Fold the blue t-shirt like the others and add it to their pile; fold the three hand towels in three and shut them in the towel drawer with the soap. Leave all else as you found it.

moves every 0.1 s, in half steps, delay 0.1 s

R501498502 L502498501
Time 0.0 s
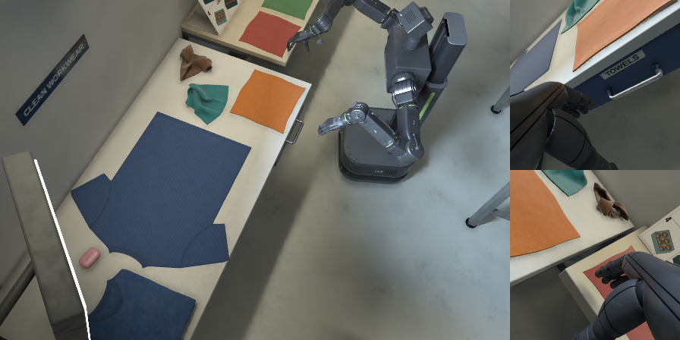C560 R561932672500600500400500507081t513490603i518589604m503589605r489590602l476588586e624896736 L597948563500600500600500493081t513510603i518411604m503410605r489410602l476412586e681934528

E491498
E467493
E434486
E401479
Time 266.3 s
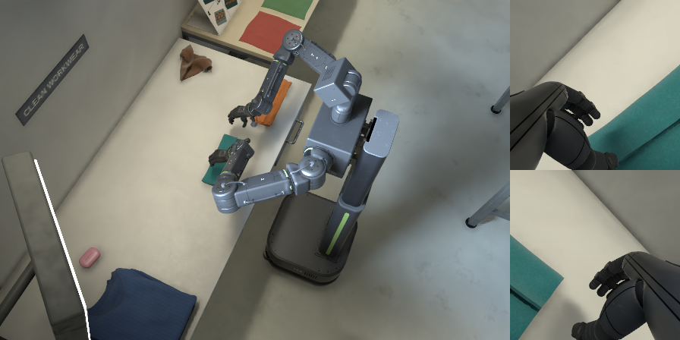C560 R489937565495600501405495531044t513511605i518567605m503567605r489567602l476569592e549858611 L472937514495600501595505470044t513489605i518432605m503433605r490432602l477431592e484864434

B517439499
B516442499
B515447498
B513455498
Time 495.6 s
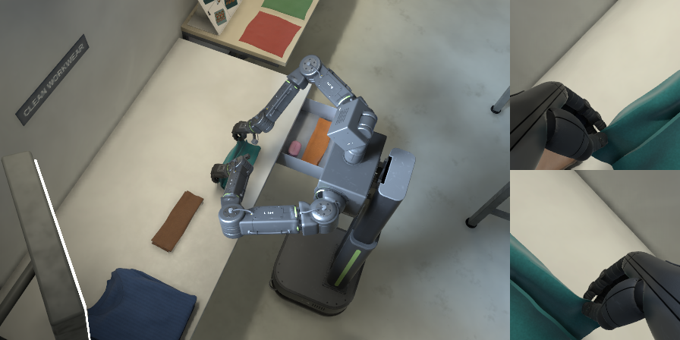C560 R492936540495600502406495535000t513535603i518547605m503547604r489543602l477544592e566857575 L473935492495600502594505465000t513465603i518452605m504454604r489458602l476457592e491867412

R545436484501500504500l500499500 L546438479500500504500e493442494
R542434481t502518492i499488495 L544438480500500504500e493428499
R539434480501500502500 L542434481
R539434480 L540432482
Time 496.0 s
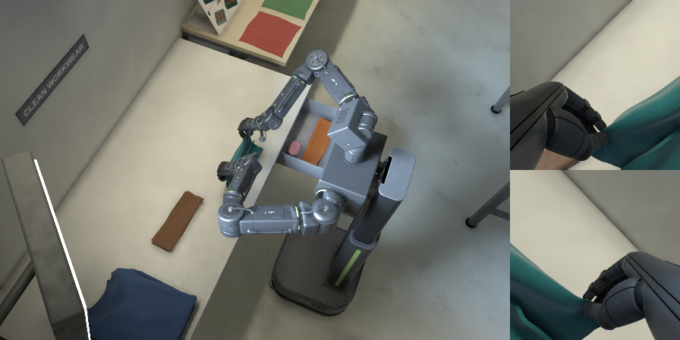C560 R497927538493600503407493535000t513534603i518547606m503547605r489542602l477543592e571853578 L479927489492600503593508465000t513465603i518452605m504454604r489458602l476457592e490859409

R537434481e523464508 L538432482e501416502
R538436482e523464508 L536434483e505406507
R535438484e523464508 L535438486499500498500e508402510
R533444485 L532446487e511416506
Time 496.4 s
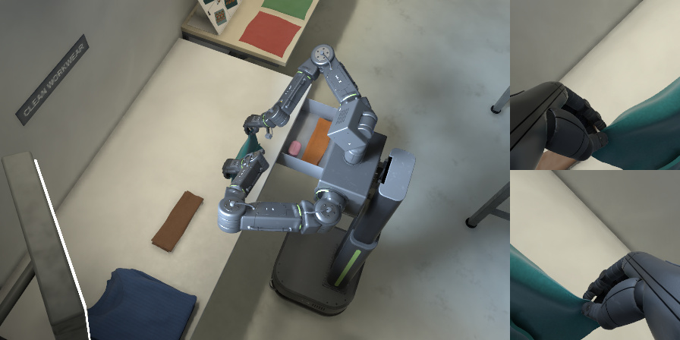C560 R504915535492600503407492535000t513534603i518547606m503547605r489542602l477543592e575847580 L486915487492600503593509465000t513465603i518452605m504454604r489458602l476457592e490848409

R523454488 L524458490e511430506
R516468491 L516468491e511446506
R509480494
hold
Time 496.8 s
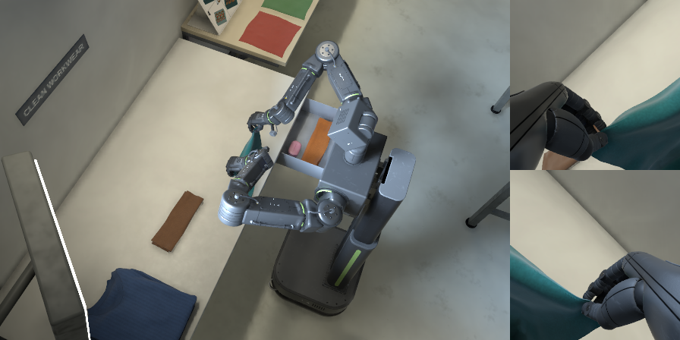C560 R507909534493600503407492535000t513534603i518547606m503547605r489542602l477543592e578844581 L489908485492600503593508465000t513465603i518452605m504454604r489458602l476457592e491836410

hold
hold
hold
hold
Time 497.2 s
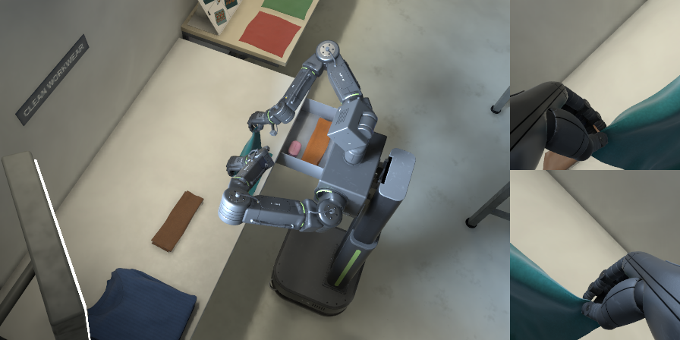C560 R508908533493600503407492535000t513534603i518547606m503547605r489542602l477543592e579843581 L489908485492600503593508465000t513465603i518452605m504454604r489458602l476457592e492834410

hold
hold
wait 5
R496502501 L498502501
R491504506 L493506503e501494508
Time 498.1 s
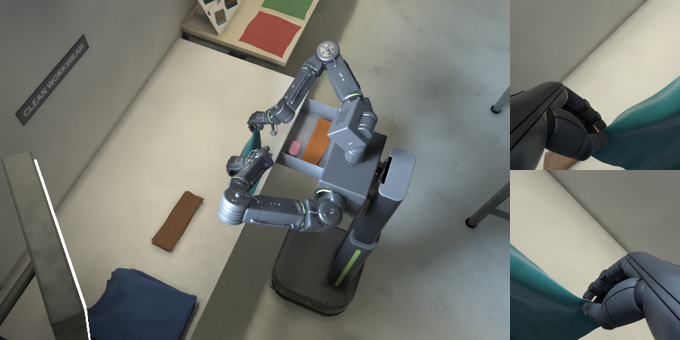C560 R508908533493600503407492535000t513534603i518547606m503547605r489542602l477543592e579843581 L489908485492600503593508465000t513465603i518452605m504454604r489458602l476457592e492834410

R478510509500502500500 L479512506500502500500e501494508
R468514513 L465516510
R457522517 L452522515500502500500
R452528519500502500500 L443528519500504500500
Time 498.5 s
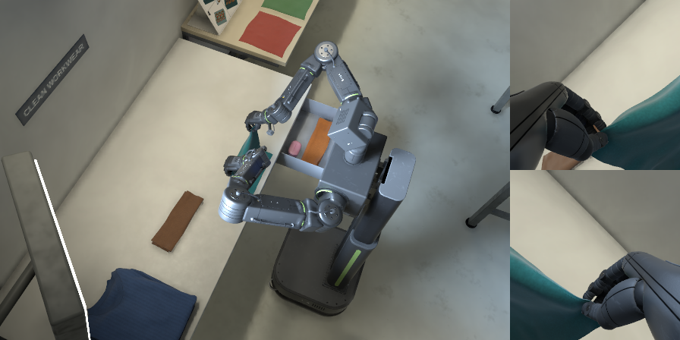C560 R504910535493600503407493536000t513534603i518547606m503547605r489542602l477543592e577844580 L486910487493600502593508464000t513465603i518452605m504454604r489458602l476457592e492834411

R446532522501504502500 L440534522
R444534522e464514484 L440538522
R444536522 L442540521501502502500
R447540524501502502500 L444542522
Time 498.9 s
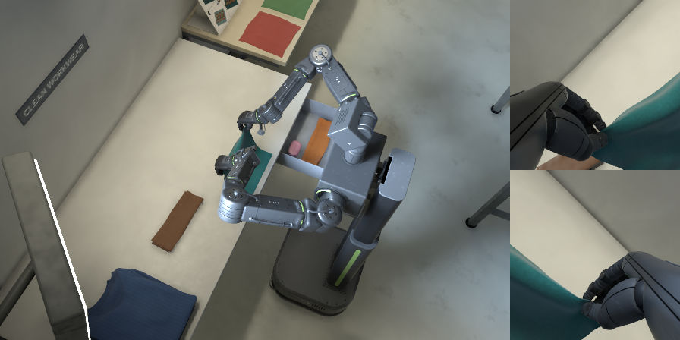C560 R495915539493600503407493537000t513534603i518547606m503547605r489542602l477543592e573846579 L476916490493600502593507463000t513465603i518452605m504454604r489458602l476457592e491838413

R449542523 L446544522
R449546523 L446546522503502501500e497536529
R451550522 L448550521
R452554519 L450554520
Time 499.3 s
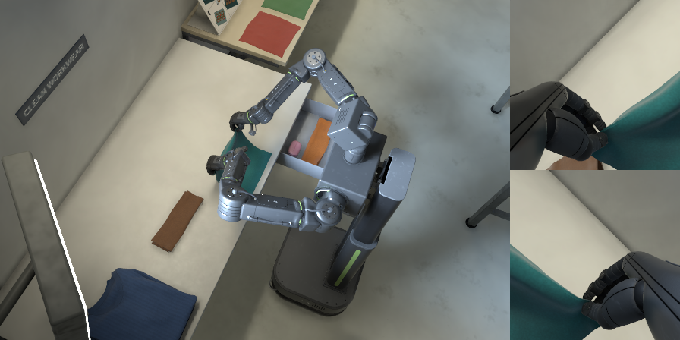C560 R487922543493600503408492538000t513534603i518547606m503547605r489542602l477543592e568849576 L467923494493600502592508462000t513465603i518452605m504454604r489458602l476457592e490843417

R452556519501500504500 L451554518501500504500
R452554519e464534476 L453554517
R452554519e463532472 L450556516e505544533
R454554519 L450556516
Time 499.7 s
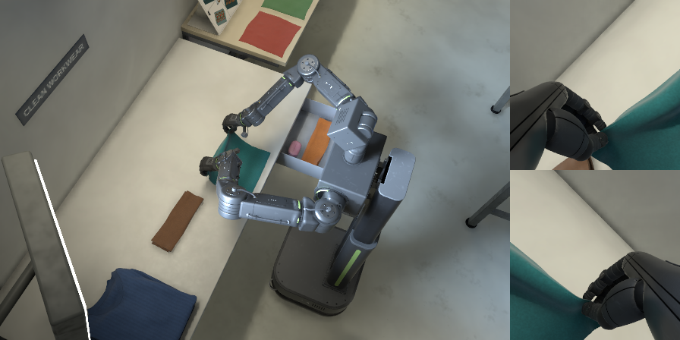C560 R479931546492600503408491538000t513534603i518547606m503547605r489542602l477543592e562855573 L459931497492600503592508462000t513465603i518452605m504454604r489458602l476457592e490849421

R453554517 L450556516
R452556515 L453554517
R448554516 L451552518e511564532
R448552516 L449548518e515568531
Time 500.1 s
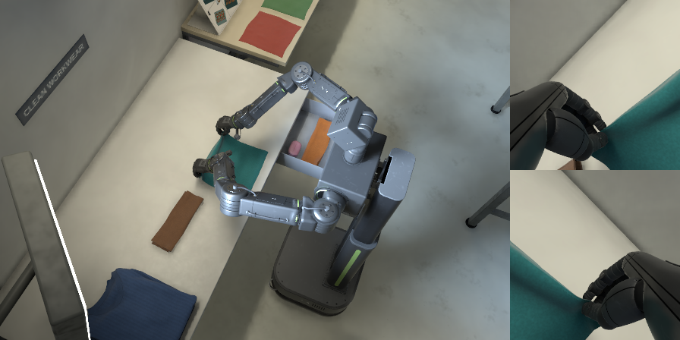C560 R471940549492600503408491538000t513534603i518547606m503547605r489542602l477543592e557860568 L451940500492600503592509462000t513465603i518452605m504454604r489458602l476457592e491857426

R451548518 L454544519e518570527
R458542515 L461540516e518568529
R468530513 L472532511e517556521
R480518508 L481522507e515544516
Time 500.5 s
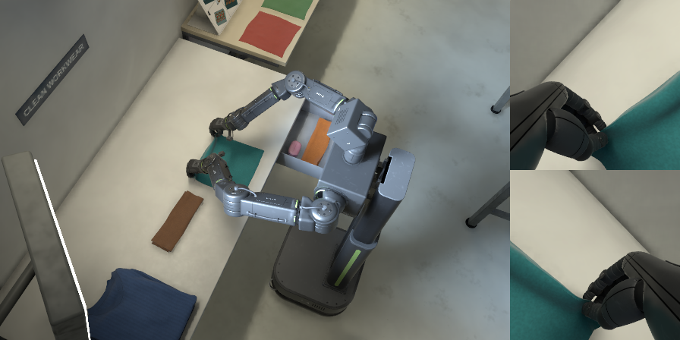C560 R463948552492600503408491537000t513534603i518547606m503547605r489542602l477543592e551866562 L444948503492600503592508462000t513465603i518452605m504454604r489458602l476457592e493867431

R489508504 L491512504e511528511
hold
hold
R501500497501500502500 L502500499501500502500
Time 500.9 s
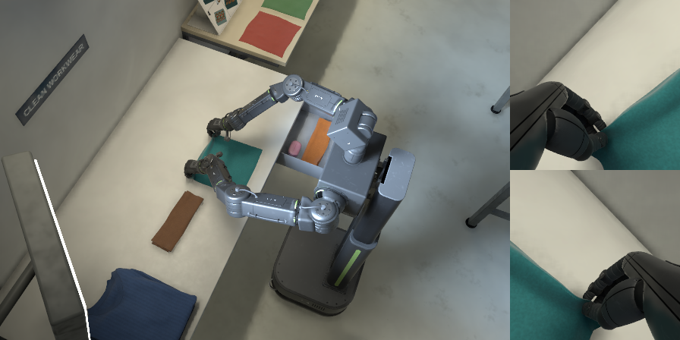C560 R461950553492600503408491538000t513534603i518547606m503547605r489542602l477543592e549868559 L442950504492600503592509462000t513465603i518452605m504454604r489458602l476457592e495872433

hold
hold
hold
hold
hold
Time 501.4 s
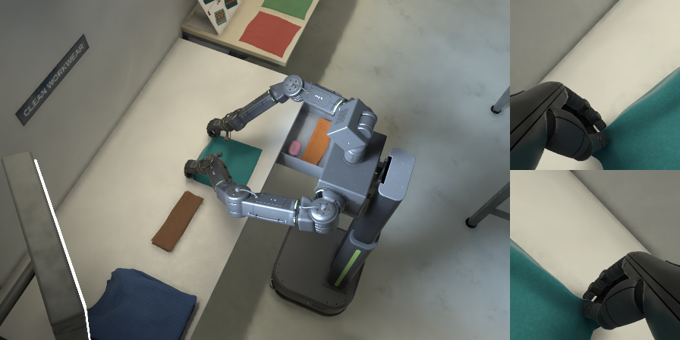C560 R461950553491600504408490538000t513534603i518547606m503547605r489542602l477543592e549869559 L442950504491600503592510462000t513465603i518452605m504454604r489458602l476457592e495872433

L503498497
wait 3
R504492500 L505494496
R508488499 L507488495503500501500
R514480498501500502500 L511478496
R520472496501500504500 L517468493503500503500
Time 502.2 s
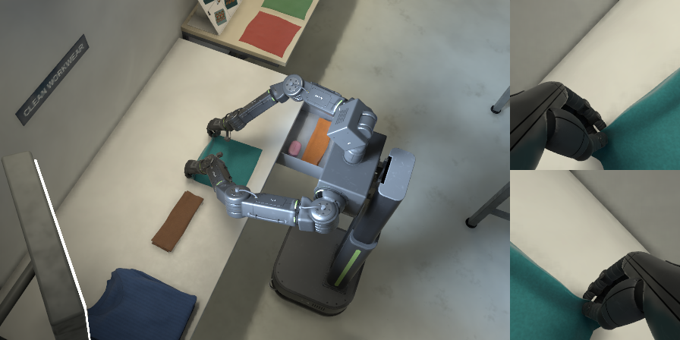C560 R461949553491600504408490537000t513534603i518547606m503547605r489542602l477543592e549868560 L442950504491600503592510462000t513465603i518452605m504454604r489458602l476457592e494872432

R527468491502500506500 L524464490502500506500
R532468487503500507500 L531466485503500507500
R539472484504500509500e524486527 L538474482504500509500
R545476482504500511500 L546480479504500511500
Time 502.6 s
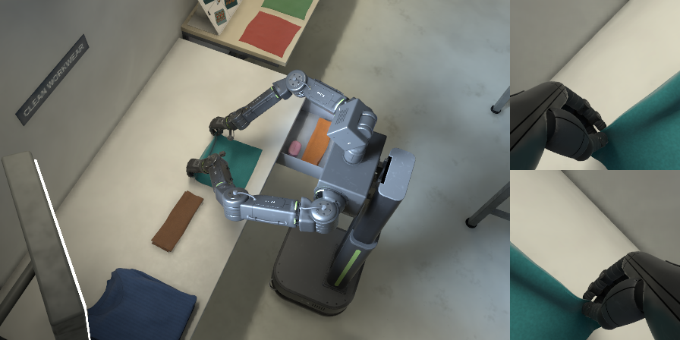C560 R464945552488599505408487537000t513535603i518547606m503547605r489542602l477543592e553866564 L445945503488599505592513462000t513465603i518452605m504454604r489458602l476457592e493869427

R550484480505500513500 L549490478505500513500e494496468
R551492477505500513500 L553498476507500512500e495502472
R551504477504500511500 L554508478507500512500
R549514478504500511500 L552514479506500510500
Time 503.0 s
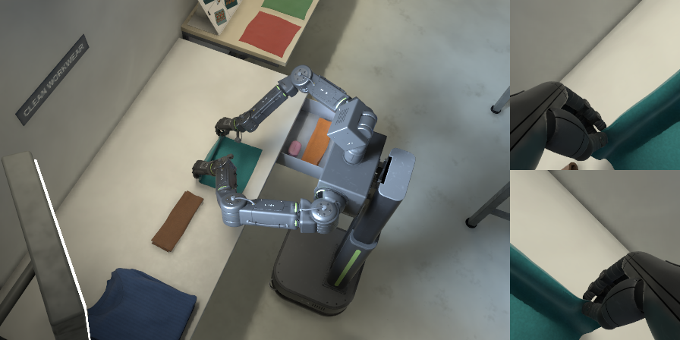C560 R471942550482598508409480537000t513535603i518547606m503547605r489542602l477543592e558865569 L452943500482598508591520463000t513465603i518451605m504454604r489458602l476457592e491867422

R548524481504500509500 L548522481504500509500
R545532482502500510500 L543526483504500509500
R538534487503500507500 L535530486503500507500
R530534490503500507500m500495498 L530530488503500507500
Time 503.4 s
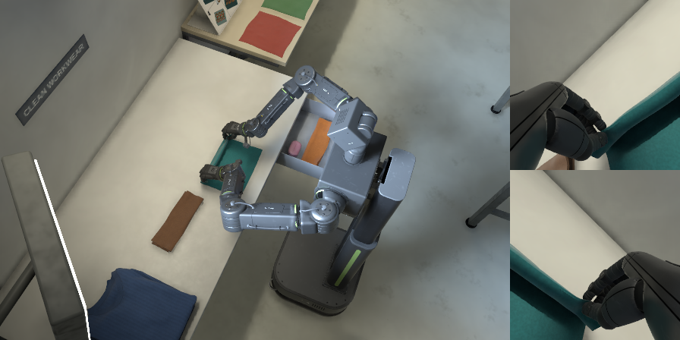C560 R478945546476597510411474537000t513535603i518547606m503547605r489542602l477543592e563869571 L459946497476597510589526463000t513465603i518451605m504454604r489458602l476457592e492871418

R522528491e502522495 L522526491
R514520492e500512496 L515520494
Rm501495498
R505504496
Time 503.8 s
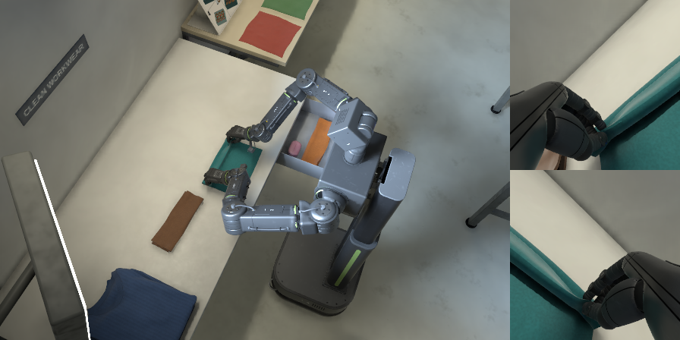C560 R482950545473596511411471536000t513535603i518547606m503547605r489542602l477543592e565873571 L463950496473596511588529464000t513465603i518451605m504454604r489458602l476457592e493874417

hold
hold
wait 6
Rt501514494i499490496m500497498r500502500l499502501 Lt502488495i499510496m500502499r500498500l500498500
Rt500499499i499502499m500507500r499512501l498508502 Lt500502500i500498500m500492501r499488501l498490501
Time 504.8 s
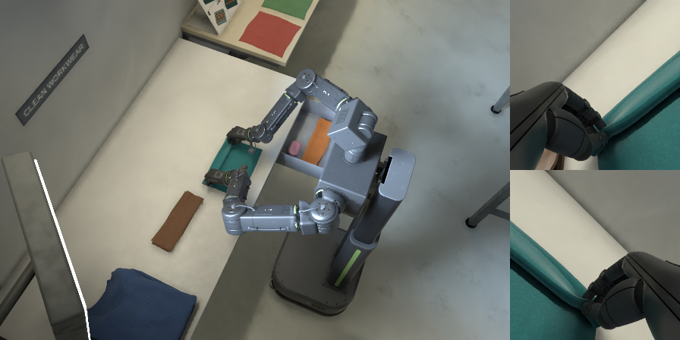C560 R482951545473596511411471536000t513535603i518547606m504547605r489542602l477543592e565873571 L463951496473596512588529464000t513465603i518451605m504454604r489458602l476457592e493875417

Rt499482501i499516500m500517500r499521501l498521501 Lt500518502i500485500m500482501r500480501l499478501
Rt499476502i499520500r500522500l500522500 Lt500524502i500481500r500479500l500480500
Rt500477501i500518500m500515500r501514499l501515499 Lt500522501m500486500r501486499l501487499
Rt500488500i500508499m500508500r501508499l501508499 Lt500511500r500492499l502492498
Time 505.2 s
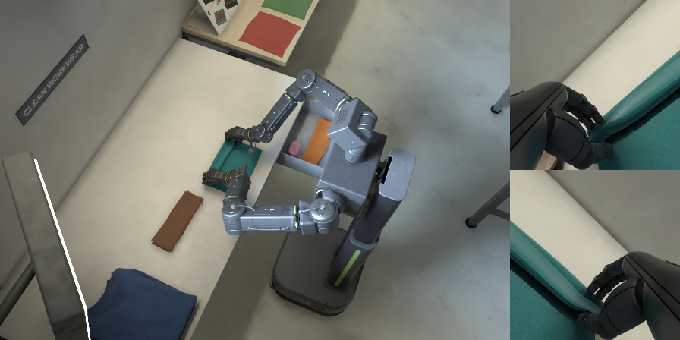C560 R482951545473596511411471536033t512517605i517564606m503562605r489563603l475564593e565873571 L463951496473596512588529464033t513482605i518436606m504437605r489437603l476436593e493875417

Rt500496500i500502500l501505499 Ll501495499
Rl501503499 Lr500498500
hold
hold
hold
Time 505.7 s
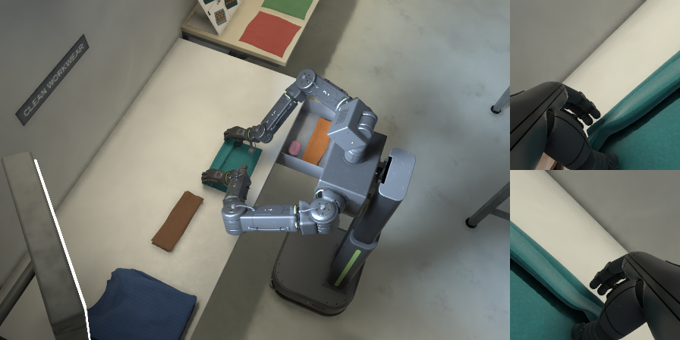C560 R482951545473596511411471536046t512510605i517568606m503568605r489568602l477570592e565873571 L463951496473596512588529464045t513489604i518432606m504432605r489432602l477430592e493875417

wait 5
R504494499 L504496499
R507490497499500498500 L507490497499500498500
R515480494498500494500 L512482493497500493500
R522472489496500491500 L520474490496500489500
R529462486495500487500 L529464486495500487500e490464491
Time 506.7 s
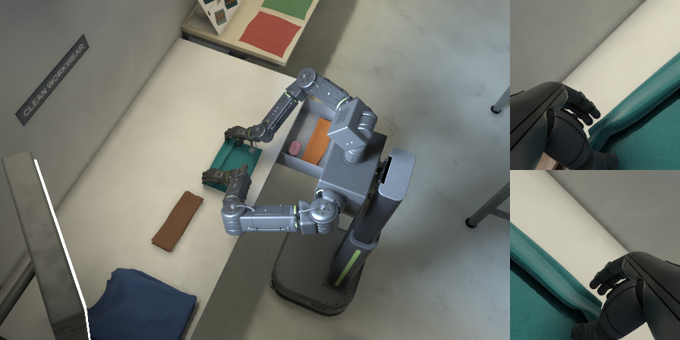C560 R484949544475596510411473536046t512510605i517568606m503568605r489568602l477570592e565873572 L464949495475596511589527464045t513489604i518432606m504432605r489432602l477430592e492874417

R535456486494500485500 L535458484494500485500e490460485
R539458484493500483500 L538458482494500485500
R543464483493500483500 L538464482491500484500
R546476481494500485500e511474511 L540474482492500486500
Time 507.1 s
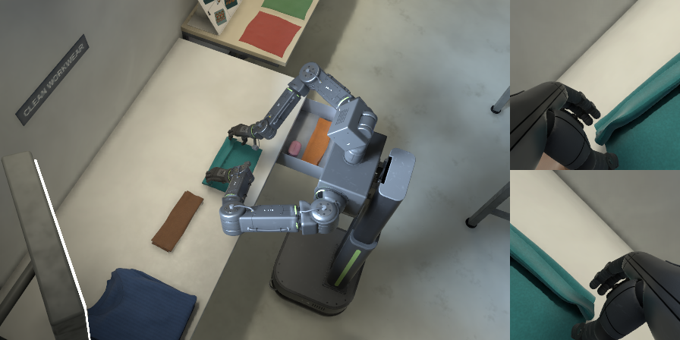C560 R488944543481598508409480537046t512510605i517568606m503568605r489568602l477570592e567867575 L469944493481598508591521463045t513489604i518432606m504432605r489432602l477430592e491869414

R548482481495500487500e510478509 L544484480495500487500
R550488480496500489500e513482510 L548490481496500489500
R552488479496500489500 L552492479496500489500
R556490479496500489500 L555494480496500489500
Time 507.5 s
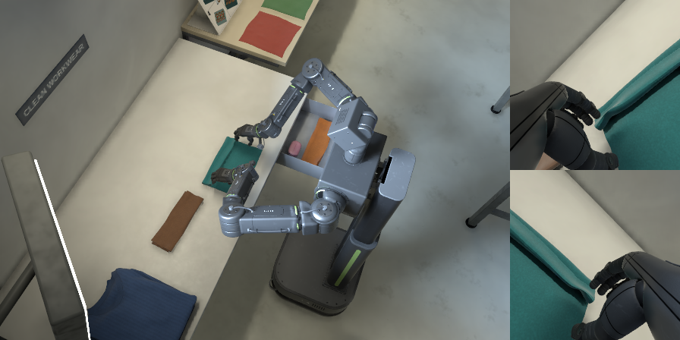C560 R497940539489599504408488538046t512510605i517568606m503568605r489568602l477570592e569864577 L476941490489599505592512462045t513489604i518432606m504432605r489432602l477430592e490866412

R556492479496500491500 L555498480496500489500
R556494479496500491500 L553498483496500491500e499496498
R551496482496500491500 L549498482496500491500
R542498485 L538498487
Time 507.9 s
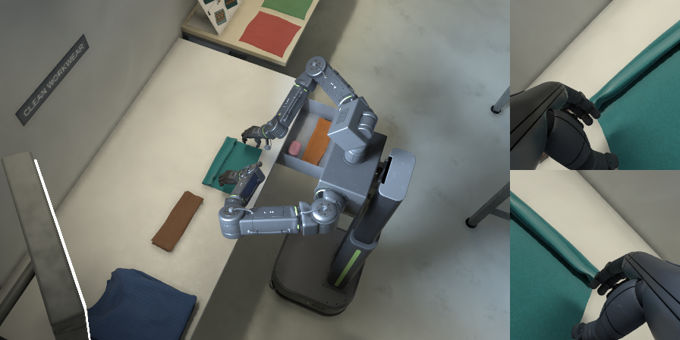C560 R505939536494600502408494538046t512510605i517568606m503568605r489568602l477570592e573863578 L485940487494600503592506462045t513489604i518432606m504432605r489432602l477430592e490865410

R530498490498500494500 L528498489
hold
L509500494499500498500
L506500498
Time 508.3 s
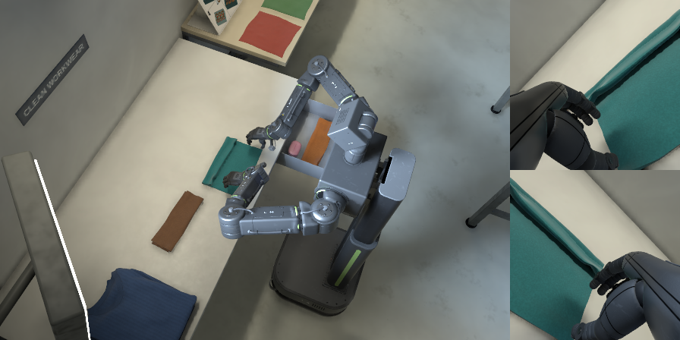C560 R510939535497600501408497538046t512510605i517568606m503568605r489568602l477570592e575863579 L489940485496600502593504462045t513489604i518432606m504432605r489432602l477430592e490865410

hold
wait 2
R499500498 L498498501
R494500500499500498500 L493498503499500498500
R484502502499500496500 L484498509499500496500
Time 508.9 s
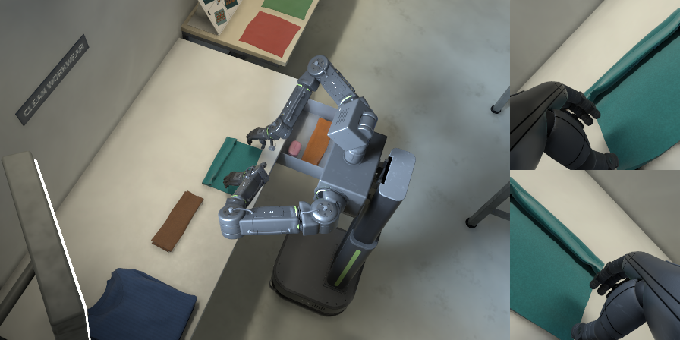C560 R510939535497600501408497538046t512510605i517568606m503568605r489568602l477570592e575862580 L489940485497600502592503462045t513489604i518432606m504432605r489432602l477430592e490865410

R474502506498500494500e477488490 L476500514498500494500
R466502507497500493500 L467500520497500493500
R460500508497500493500 L463500526496500491500
R455500507496500491500 L459500527496500491500
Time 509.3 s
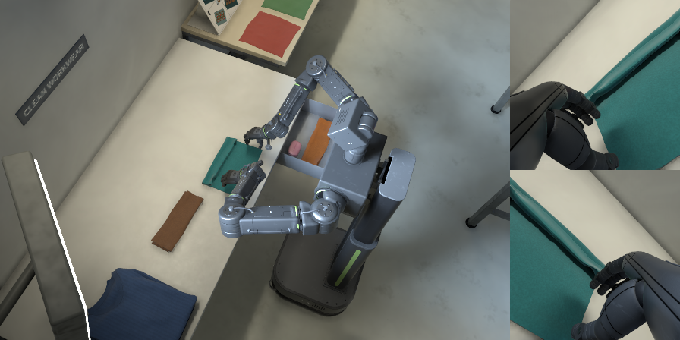C560 R507940535500600500408500538046t512510605i517568606m503568605r489568602l477570592e573861578 L486940487500600500593500462045t513489604i518432606m504432605r489432602l477430592e490865411

R454502508496500491500 L457500528496500491500e500492526
R456506509496500491500 L457500528496500491500e500492532
R456508509496500491500 L457502528496500491500
R455506507496500491500 L459504527496500491500
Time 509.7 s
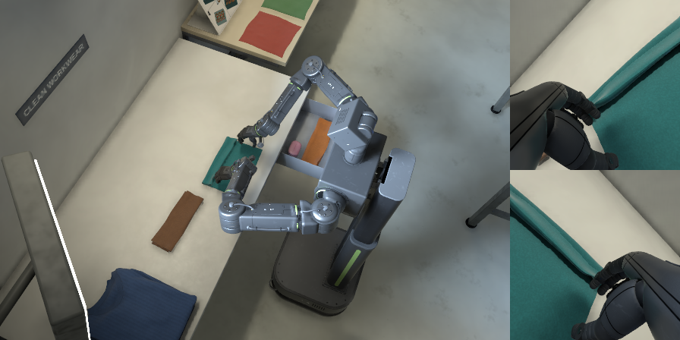C560 R500941537505600498408506538046t512510605i517568606m503568605r489568602l477570592e568860576 L479941492506600498592494462045t513489604i518432606m504432605r489432602l477430592e490863415

R453506506498500490500 L458504525496500491500
R450506505496500491500 L461504526496500491500
R450508505496500491500 L459504527496500491500
R449510508497500493500 L458506530497500493500
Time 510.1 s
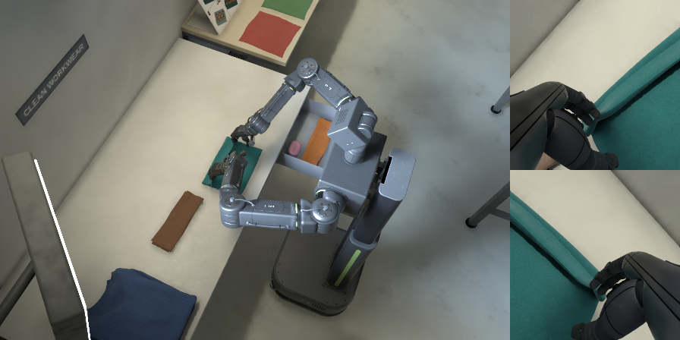C560 R492942538511599496408512538046t512510605i517568606m503568605r489568602l477570592e562860573 L473942496511599495592488462045t513489604i518432606m504432605r489432602l477430592e490864420

R449512508497500493500e459504467 L456510531497500493500
R448514506498500494500 L458514530498500494500
R452518504498500494500 L461518526498500494500
R467526503 L473526519500500496500e512520540
